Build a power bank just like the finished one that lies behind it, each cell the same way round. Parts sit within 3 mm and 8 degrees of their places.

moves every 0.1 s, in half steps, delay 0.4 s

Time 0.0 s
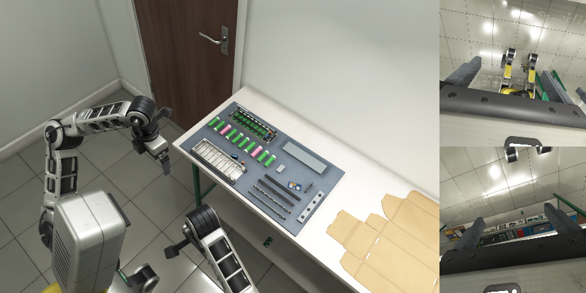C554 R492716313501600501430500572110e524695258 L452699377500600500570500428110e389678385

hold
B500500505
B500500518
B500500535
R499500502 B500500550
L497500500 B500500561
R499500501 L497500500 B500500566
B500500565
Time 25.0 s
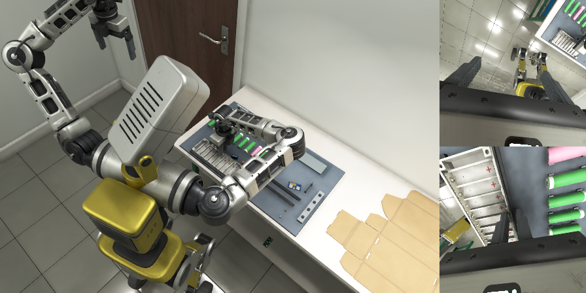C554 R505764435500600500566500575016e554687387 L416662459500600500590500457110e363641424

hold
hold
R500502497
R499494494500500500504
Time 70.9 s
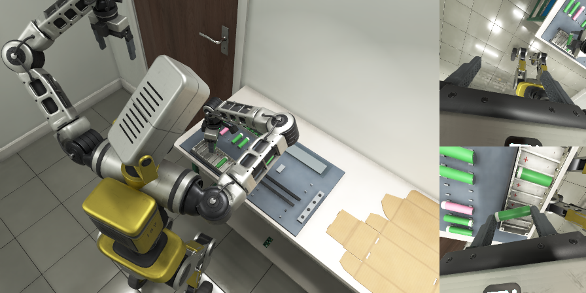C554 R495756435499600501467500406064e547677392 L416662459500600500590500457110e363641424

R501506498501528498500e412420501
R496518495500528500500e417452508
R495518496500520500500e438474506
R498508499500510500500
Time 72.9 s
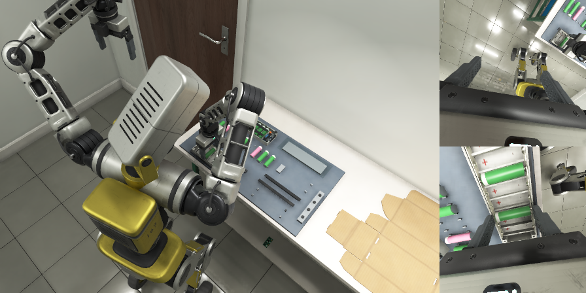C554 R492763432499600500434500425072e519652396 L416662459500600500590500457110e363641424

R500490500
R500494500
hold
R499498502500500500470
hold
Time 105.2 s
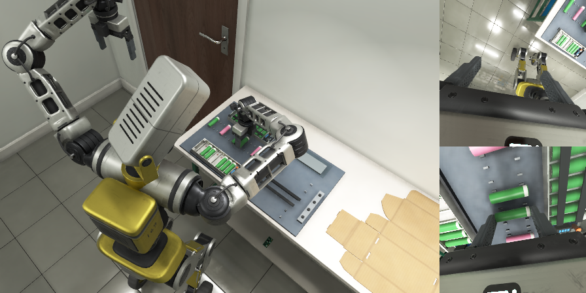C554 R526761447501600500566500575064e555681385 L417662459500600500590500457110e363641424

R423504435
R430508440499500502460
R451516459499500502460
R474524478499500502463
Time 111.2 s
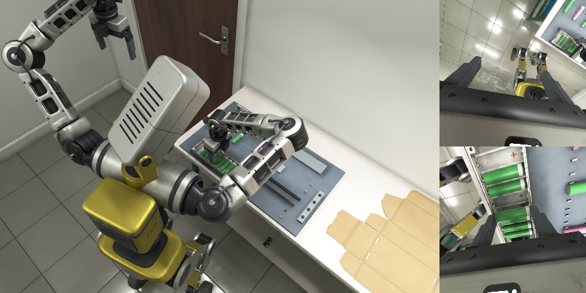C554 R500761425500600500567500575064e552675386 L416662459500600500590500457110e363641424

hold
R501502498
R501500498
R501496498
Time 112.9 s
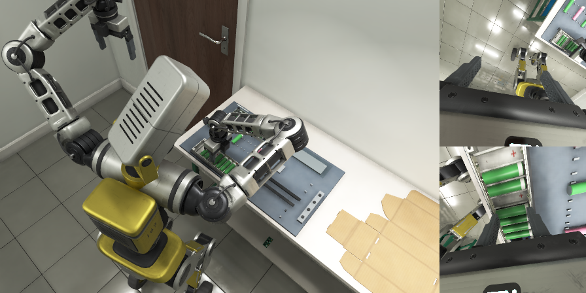C554 R500761425500600499567500575042e552675386 L416662459500600500590500457110e363641424

R499514502
R500512500
R500514500
R500516500
hold
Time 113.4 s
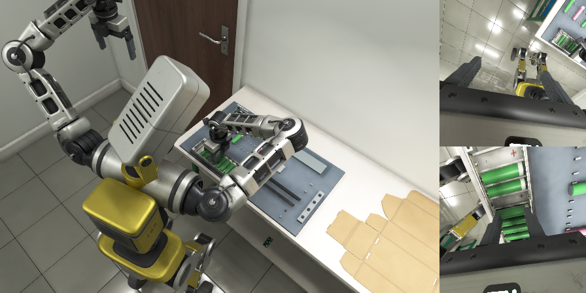C554 R500763425500600499567500575042e552676386 L416662459500600500590500457110e363641424

R501508498
hold
hold
R504486501
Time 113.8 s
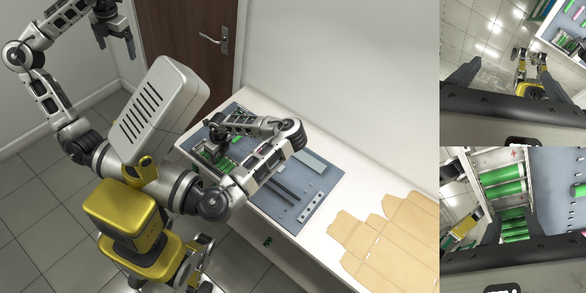C554 R500764425500600500567500575042e552677387 L416662458500600500590500457110e363641424

R508466509500500500512e503478490
R528464539e500482493
R549476569500500500512
R562492584
R564500585500500500510
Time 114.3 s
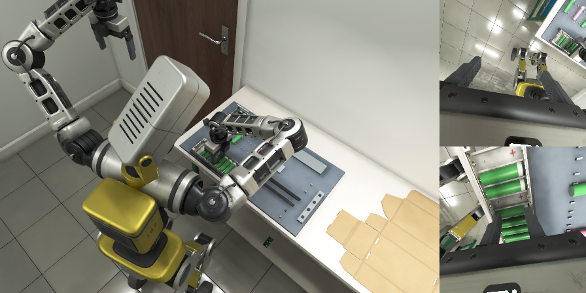C554 R501761426500600500567500575054e552675386 L417662459500600500590500457110e363641424

R559506581
R551510573
R533520547
R515526524
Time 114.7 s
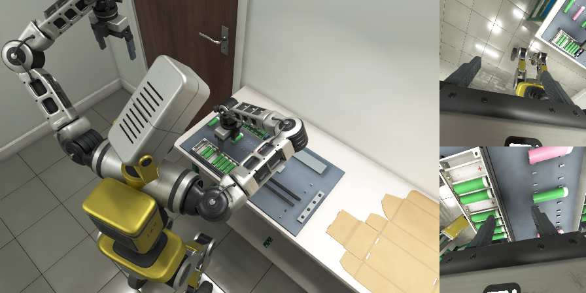C554 R513758442500600499567501575076e552677387 L417662459500600500590500457110e363641424

R506520509
R500508503501500498504
hold
R500500500500500500497
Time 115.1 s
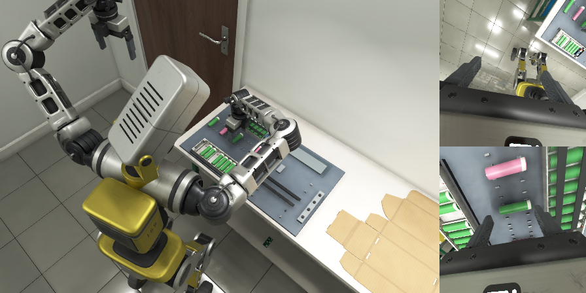C554 R521762453500600499567501575076e549683391 L416662459500600500590500457110e363641424

hold
hold
hold
R498506499
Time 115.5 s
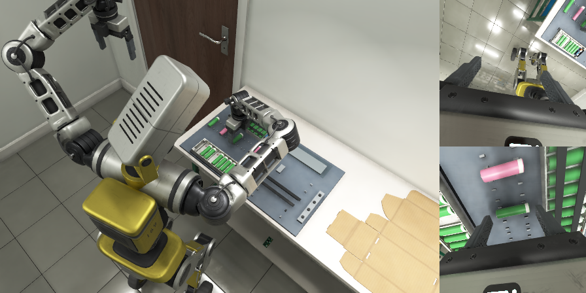C554 R521763453501600499567500575077e549683391 L416662459500600500590500457110e363641424

R498512499
R498514499
R500512500
hold
hold
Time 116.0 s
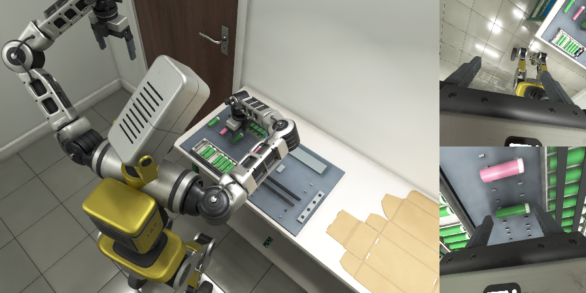C554 R521764453500600499567500575077e549684392 L416662459500600500590500457110e363641424

R498500499500500500460
R498500499500500500460
R500500500500500500460
R501500498500500500490
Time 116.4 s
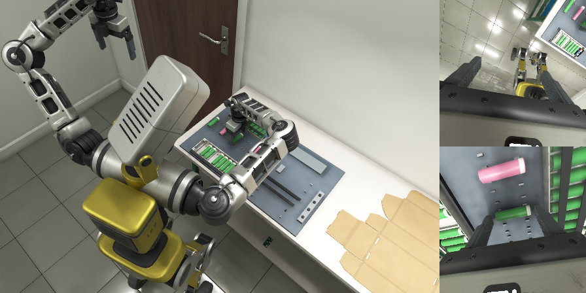C554 R521766453500600499567500575077e549685392 L416662459500600500590500457110e363641424

R501500498500500500490
R500500500500500500490
hold
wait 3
R498476499
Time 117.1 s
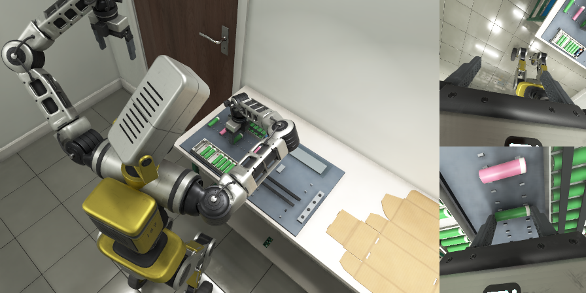C554 R520766453500600499567500575064e549685392 L416662459500600500590500457110e363641424

R492454494
R470448473e505460486
R447460448e505456484
R434480431
R431496426
R431504429
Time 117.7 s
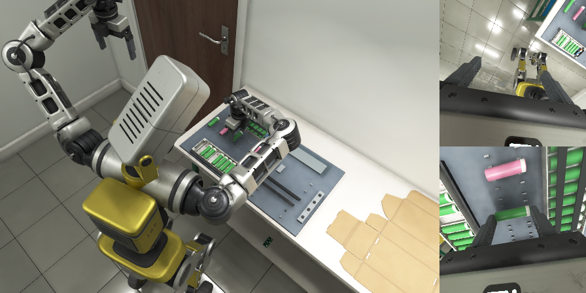C554 R518758451500600500567500575064e550680390 L417662459500600500590500457110e363641424

R436506435
R455516454
R476524475
R490520490
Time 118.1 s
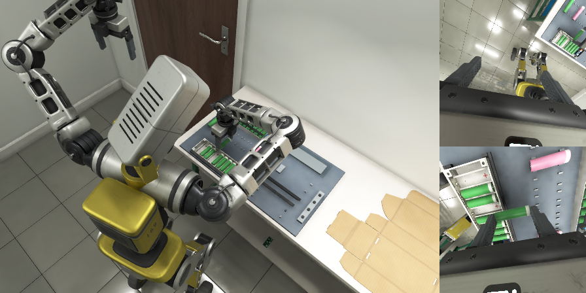C554 R503756436501600500567500575064e550674388 L416662459500600500590500457110e363641424

hold
hold
hold
R500502500500498500507
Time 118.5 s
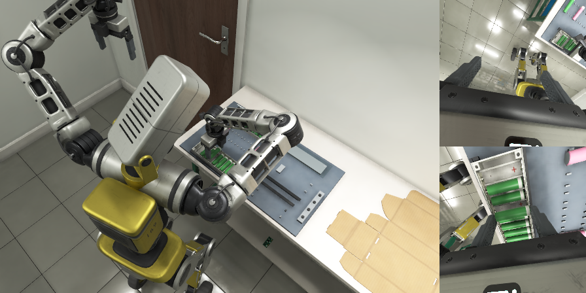C554 R496760429500600499567500574064e549675389 L417662459500600500590500457110e363641424

R498506499
R498512499
R500516500
R500514500
R499508502500500500514
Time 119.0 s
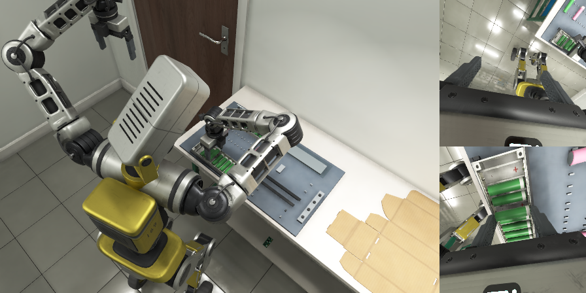C554 R496760429500600499566500575064e549675390 L416662459500600500590500457110e363641424

R500506500500500500506
hold
R500500500
hold
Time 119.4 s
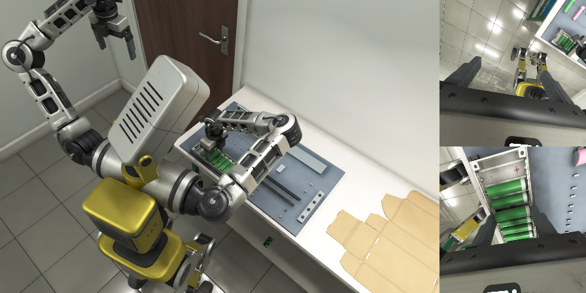C554 R496763429500600500566500575077e548676390 L416662458500600500590500457110e363641424

R500496500
R498490499
R498488499
R501490498e497488498
hold
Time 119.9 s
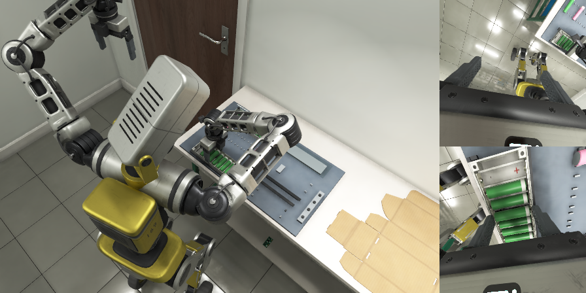C554 R496763429500600499566500575071e549677390 L416662459500600500590500457110e363641424

R500498500
hold
R500500500500500500471
R500500500
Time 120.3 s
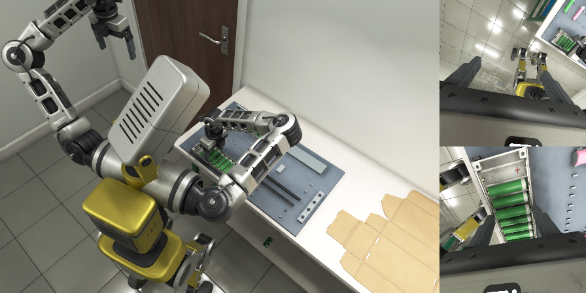C554 R496761429500600500566500575071e548675390 L416662459500600500590500457110e363641424

hold
hold
R500504500
R500510500
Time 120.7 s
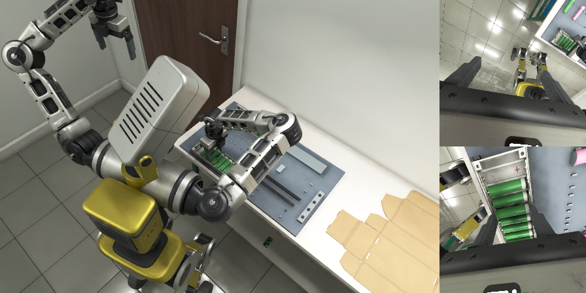C554 R496761428500600500566500575042e548675390 L416662459500600500590500457110e363641424

R500512500
R499512502
R500512500
R500516500
R501516498
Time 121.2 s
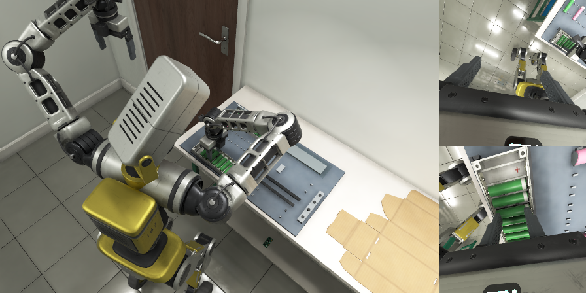C554 R496762428500600499566500575042e548675390 L416662459500600500590500457110e363641424

hold
hold
R503488500
R502470507498500499506
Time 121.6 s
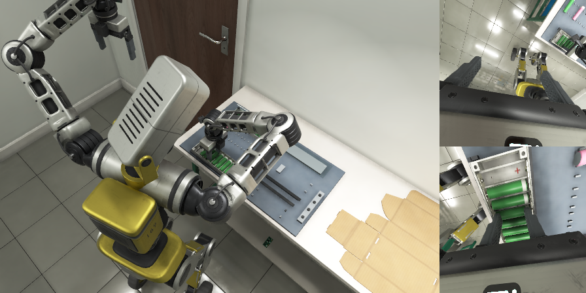C554 R496764429500600500566500575042e548676391 L416662458500600500590500457110e363641424

R498462536
R497468568500500500507
R497484588
R498498593500500500508
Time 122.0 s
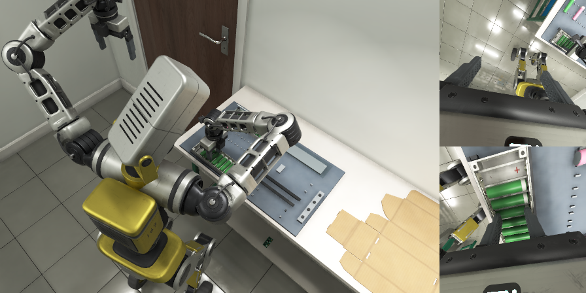C554 R496761429500600499566500575048e548675390 L417662459500600500590500457110e363641424

R499502594
R501502596501500498508
R500502597
R498502596502500501505
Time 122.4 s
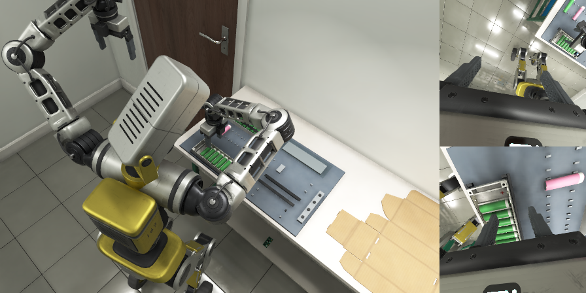C554 R496757446500600499566501575063e541677396 L416662459500600500590500457110e363641424

R497506588
R499514572
R498524543
R498526519
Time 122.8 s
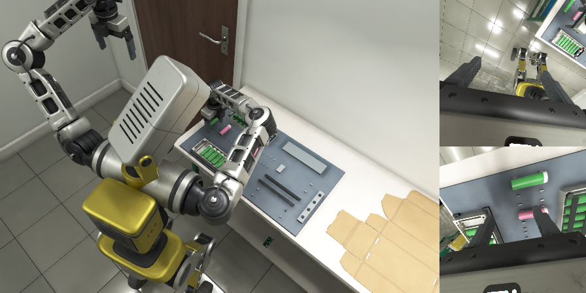C554 R496758467500600499566501575076e529685405 L416662459500600500590500457110e363641424

R501518506
R500506503501500498504
hold
hold
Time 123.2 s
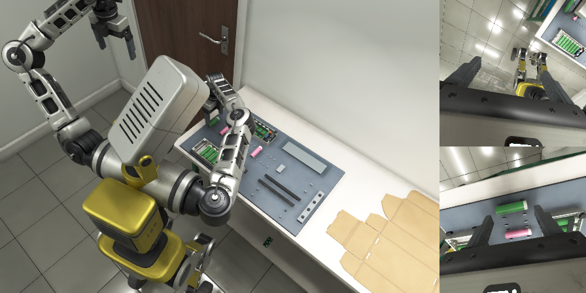C554 R495762477500600499566501575076e517693410 L416662459500600500590500457110e363641424

R501500498500500500497
hold
hold
hold
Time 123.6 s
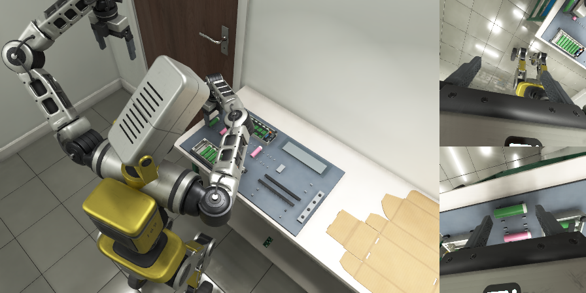C554 R495762477500600499566500575080e517693410 L416662459500600500590500457110e363641424

R497508498
R494516495
R495518496
R498512499
R500506500
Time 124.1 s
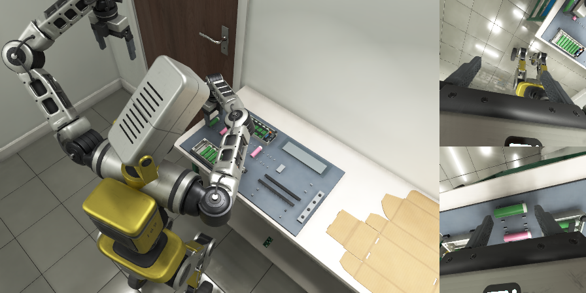C554 R495763477500600499566500575077e517693410 L416662459500600500590500457110e363641424

R500502500
R500500500500500500460
R500500500500500500460
R500500500500500500460
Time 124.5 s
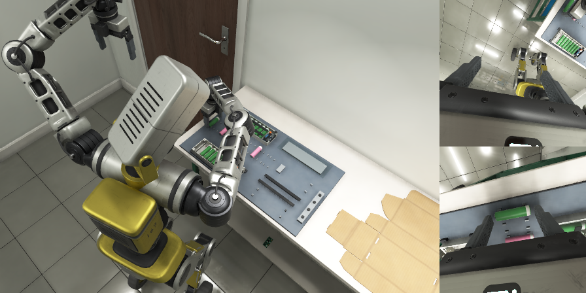C554 R494766477500600499566500575077e517695410 L416662459500600500590500457110e363641424

R500500500500500500490
R500500500500500500490
R500500500500500500490
hold
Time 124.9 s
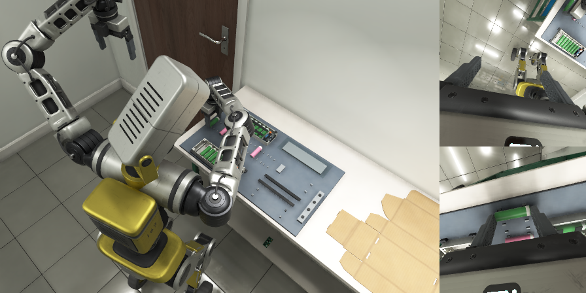C554 R494766477500600499566500575064e517695410 L416662459500600500590500457110e363641424

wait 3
R498480499
R498460493
R492450471
R482456444e551442478
R477472423e556442472
R477490410
R475500406
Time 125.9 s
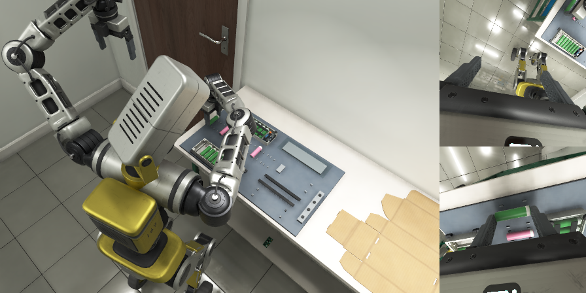C554 R493759474501600499566500575064e521689409 L416662459500600500590500457110e363641424

R474500408
R476504415
R482510427
R489518452
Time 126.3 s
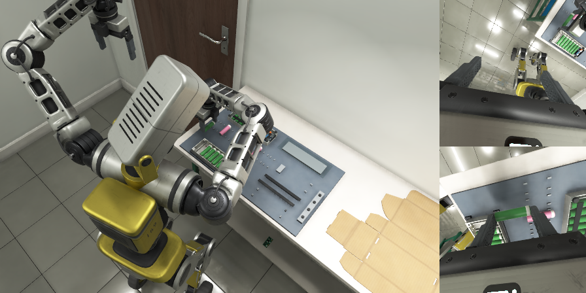C554 R488755456501600500566500575064e532679403 L416662459500600500590500457110e362641424

R495522476
R499516492
R500506497
hold
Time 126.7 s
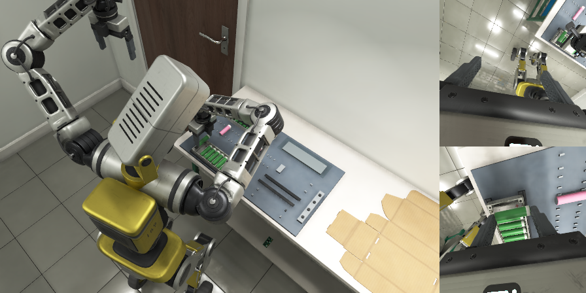C554 R484757441501600500566500575064e537675399 L416662458500600500590500457110e362641424

hold
R500504500500500500507
R497510500
R497514500
R498516499
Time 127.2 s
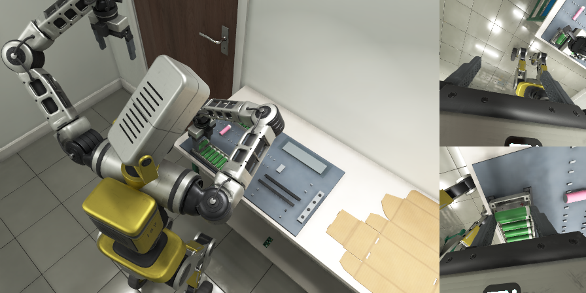C554 R484759440500600499566500575064e537676399 L416662459500600500590500457110e362641424

R500514500
R499510502500500500514
R499506502500500500506
hold
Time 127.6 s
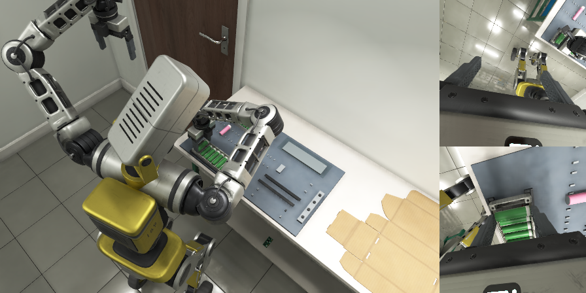C554 R484762440500600499566500575065e536678400 L416662459500600500590500457110e362641424

hold
R500500497500500500500
R500496497
R500492497
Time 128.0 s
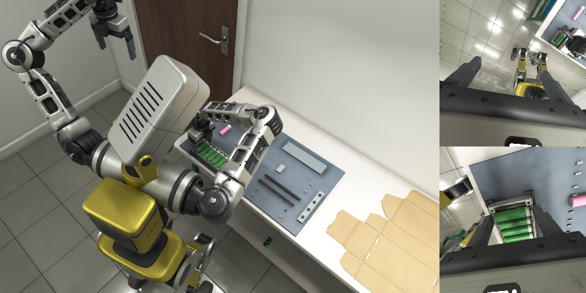C554 R484763440500600499566500575071e536679400 L417662459500600500590500457110e362641424

R498490499
R498490499
R500494500
hold
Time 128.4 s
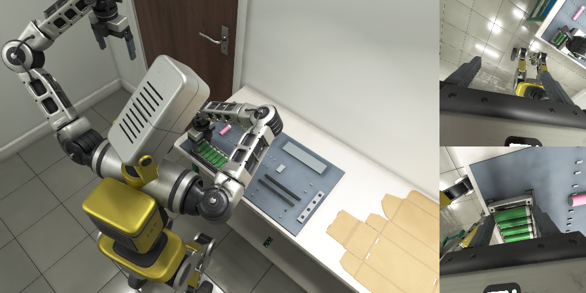C554 R483763440500600499566500575071e536678400 L416662459500600500590500457110e362641424

R500500500500500500471
hold
hold
hold
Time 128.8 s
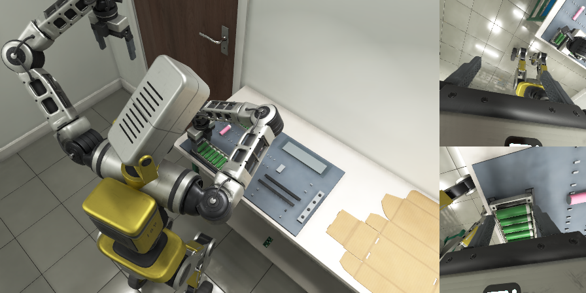C554 R483761439500600499566500575071e536677400 L416662459500600500590500457110e362641424

R500502500
R500506500
R500510500
R500512500
R502512501
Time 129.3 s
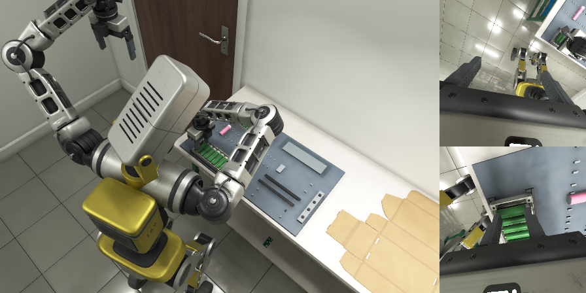C554 R483761439500600499566500575042e536677400 L416662459500600500590500457110e362641424

R503514500
R501516498
R500512500
hold
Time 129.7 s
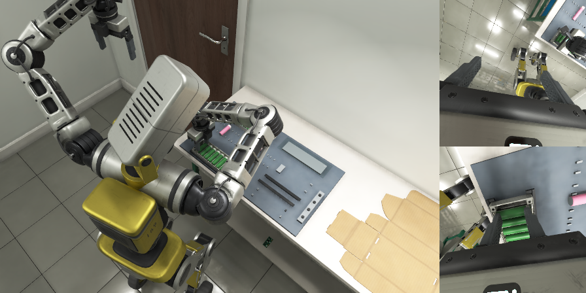C554 R483763439500600500566500575042e536678400 L416662458500600500590500457110e362641424

hold
R503486500
R510468497500500500497e510474487
R534464478
R562474457
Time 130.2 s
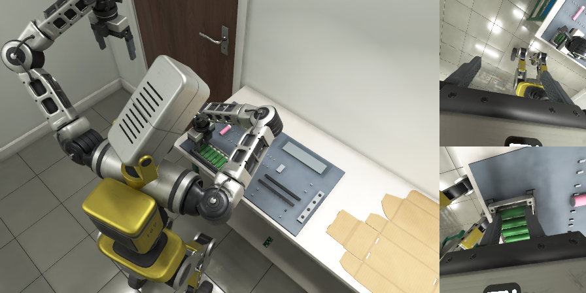C554 R483764439501600499566500575042e536679400 L416662458500600500590500457110e362641424

R578488446
R581498441500500500495
R583500439
R585498443e557492423
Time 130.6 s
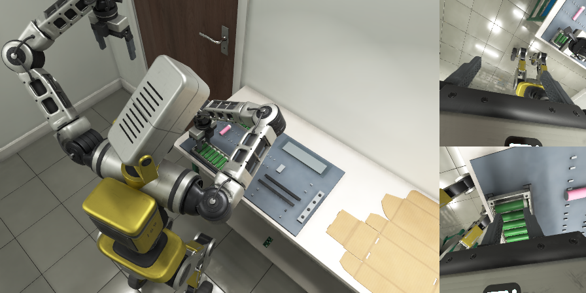C554 R488759436501600500566500575039e543674394 L416662459500600500590500457110e363641424

R585500446
R585502446498500499496
R583502445e551520405
R582502447498500499497e548534399
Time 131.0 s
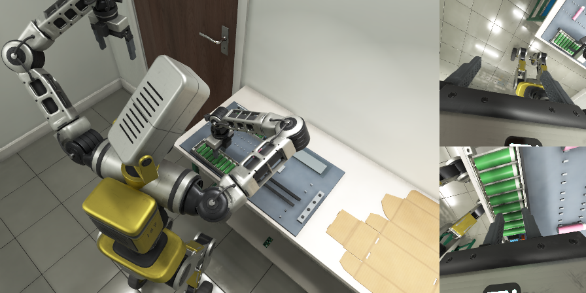C554 R506758423500600500566500575034e558672378 L416662459500600500590500457110e363641424

R583500445e543546390
R586500442e531542386
R584502441e517538390
R579502444500500500497e507542393
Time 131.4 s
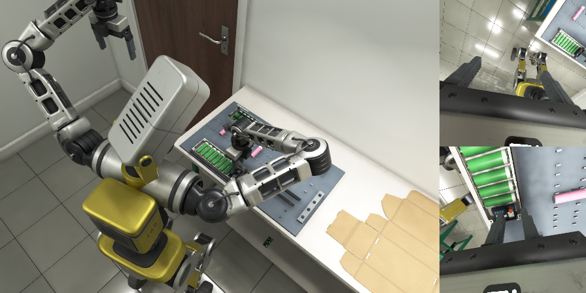C554 R524758411500600500566500575026e568676357 L416662459500600500590500457110e363641424

R566512452500500500507
R552524464
R529530482
R509530494
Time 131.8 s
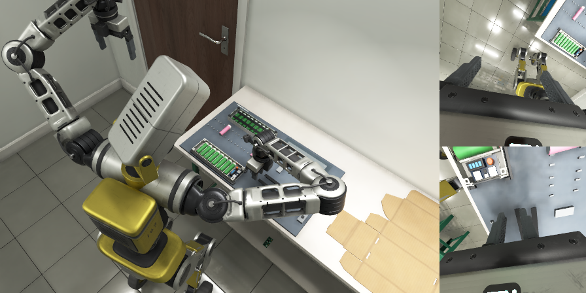C554 R542758399500600500566500575023e573686333 L416662459500600500590500457110e363641424

R501518498
R500506500
hold
hold
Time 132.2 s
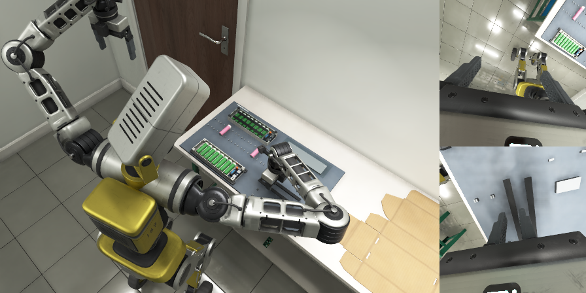C554 R551763392500600500566500575024e572690325 L416662459500600500590500457110e362641424

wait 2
R500506503
R502514504
R502514501
R501510498500502500500
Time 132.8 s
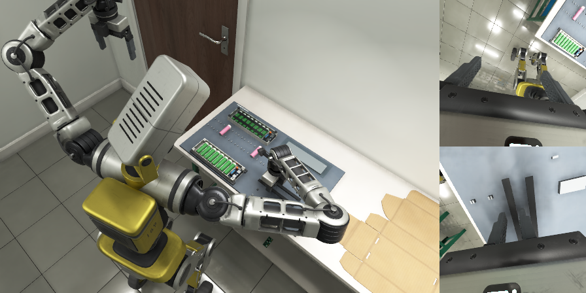C554 R551765392500600500566500575024e572690325 L416662459500600500590500457110e362641424

hold
R500502500
R500500500500500500495
hold
